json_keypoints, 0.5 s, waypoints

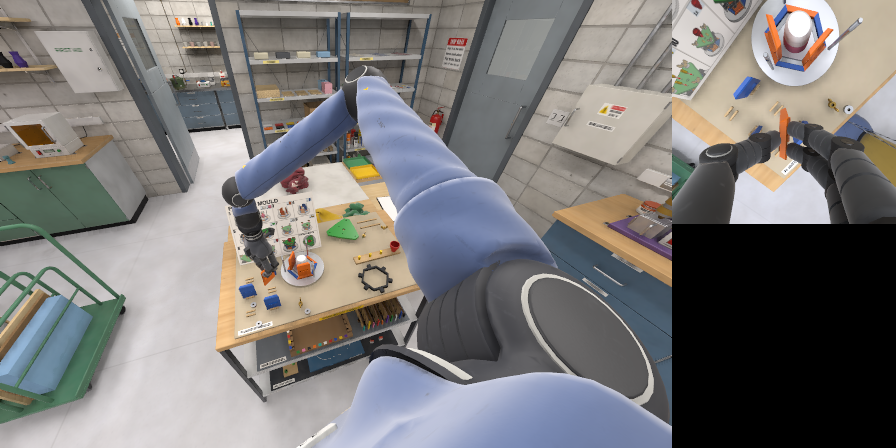R 718 -222 1053, 0 -1 -100, -97 -25 0, 5, tips 0 -14 176, 15 12 178, -15 13 178. Base. Camera 122 -64 1759, 57 -50 -65, -66 -75 0
{"arm": {"points": [718.3, -220.7, 1172.8, 730.3, -218.5, 1052.7, 706.5, -224.6, 1052.8], "thumb": [0.0, -14.3, 176.5], "index": [15.2, 12.3, 178.4], "middle": [-15.2, 13.2, 177.8]}, "base": [0.0, 0.0, 0.000]}

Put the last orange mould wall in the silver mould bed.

{"arm": {"points": [732.2, -323.9, 1184.8, 738.0, -318.2, 1064.7, 728.4, -335.7, 1065.1], "thumb": [0.0, -1.3, 170.6], "index": [15.2, 1.0, 174.3], "middle": [-15.2, 3.2, 173.9]}}
